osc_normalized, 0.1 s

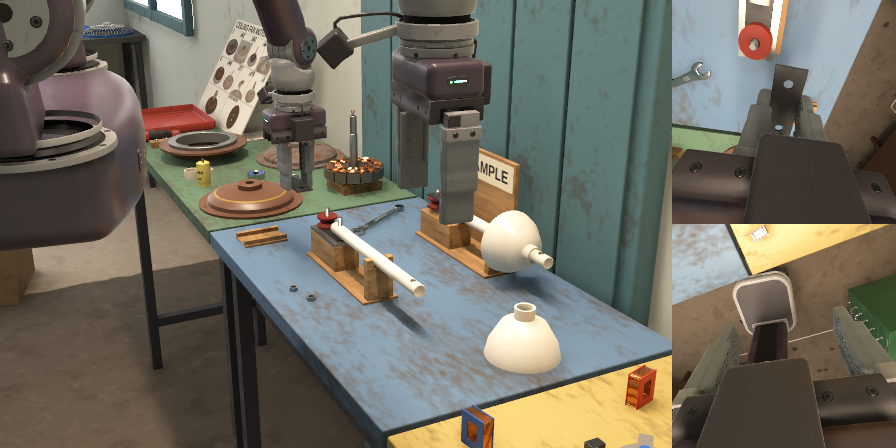R 397 -191 1134, 0 0 -100, 0 -100 0, 94. L 412 451 953, -1 0 -100, -99 -15 1, 27. Camera 125 -855 1368, 25 90 -35, 96 -27 -2

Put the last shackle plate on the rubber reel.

[0.000, 0.000, 0.000, 0.000, 0.000, 0.000, -1.00, 0.063, -0.078, 0.004, 0.000, 0.000, 0.000, 0.99]
